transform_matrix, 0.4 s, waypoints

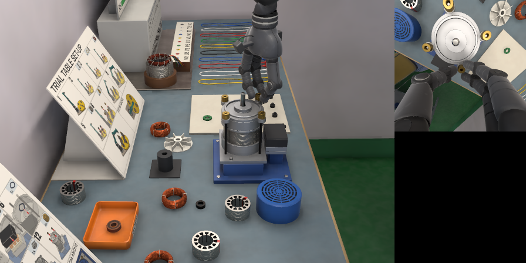R 637 -244 187, 2 -2 -100, 78 -63 3, 9, tips 0 -18 177, 15 16 179, -15 12 177. Base. Camera 383 782 727, 33 -78 -53, -93 -37 -3
matrix: 0.630 0.777 0.016 0.637 0.777 -0.629 -0.023 -0.244 -0.008 0.028 -1.000 0.187; gripper: 0.009; thumb: 0.000 -0.018 0.177; index: 0.015 0.016 0.179; middle: -0.015 0.012 0.177
base: 0.000 0.000 0.000

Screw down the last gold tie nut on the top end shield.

matrix: 0.630 0.777 0.016 0.637 0.777 -0.629 -0.024 -0.245 -0.008 0.028 -1.000 0.191; gripper: 0.013; index: 0.015 0.018 0.179; middle: -0.015 0.016 0.178
